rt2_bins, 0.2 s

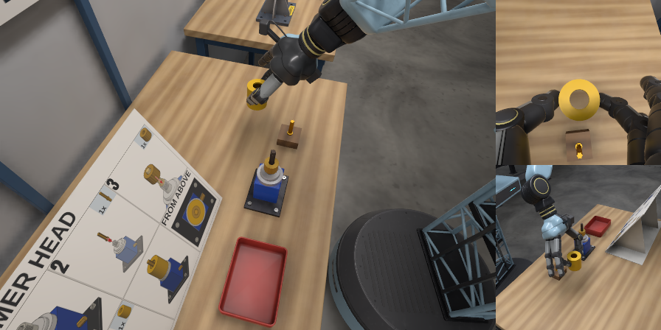R 689 -233 156, 53 -20 -82, -35 -94 0, 45, tips 0 -35 175, 30 95 177, 0 33 178, -30 100 175. Camera 696 322 618, 1 -57 -82, -100 -6 2

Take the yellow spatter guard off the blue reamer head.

0 128 127 93 128 128 128 206 128 128 128 128 128 128 128 128 128 128 128 128
